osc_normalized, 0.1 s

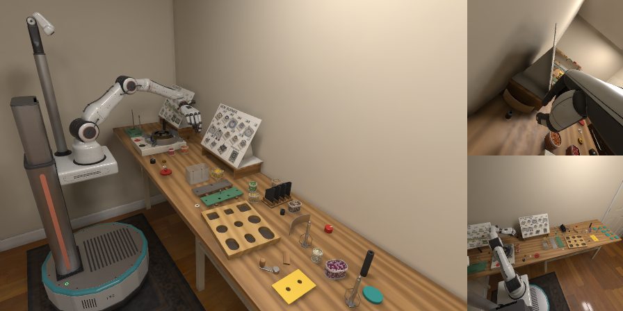R 753 -18 141, 7 -35 -94, 4 -94 35, 9, tips 21 44 176, 22 88 178, 9 62 106, -14 57 94, -30 55 85. Base. Camera -75 -1578 748, 54 73 -41, 82 -58 5

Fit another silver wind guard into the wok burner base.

[0.065, -0.053, -0.054, -0.013, 0.002, 0.000, 0.87, 0.000, 0.000, 0.000, 0.000, 0.000, 0.000, 0.000, 0.000, 0.000, 0.000, 0.000, 0.000, 0.000, 0.000, 0.000, 0.000, 0.000, 0.000]
